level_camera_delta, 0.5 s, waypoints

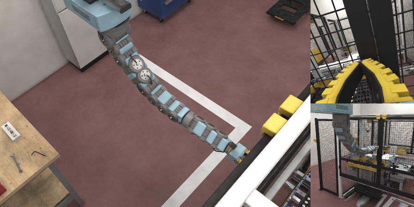R 354 1337 620, 72 0 -69, -69 0 -72, 0. Base. Camera 2640, -7 79 61, 100 9 0

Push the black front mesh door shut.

R510499488500500500501 B500500500
